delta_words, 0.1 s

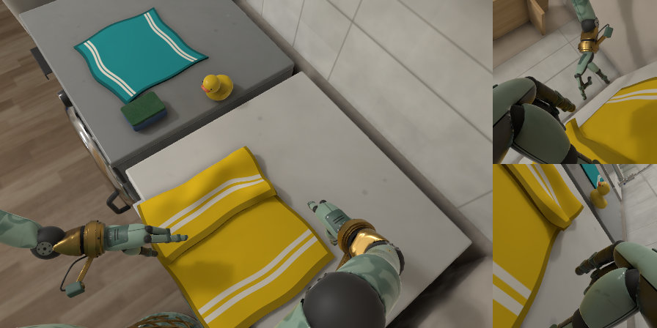R 194 653 188, 12 98 15, -48 -7 87, 52, tips 13 -5 105, 13 83 105, 5 37 63. L -117 650 137, 66 75 1, -73 64 -23, 51, tips 13 4 105, 13 -82 106, 5 -37 62. Camera 710, 5 90 44, 100 -6 0

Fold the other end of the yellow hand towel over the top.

R left 5 up 1 near 30 tipnear 5 ccw 6 tipleft 3t500500499i500500500m500500500 L right 0 open 1t500501500i500498499m500500499
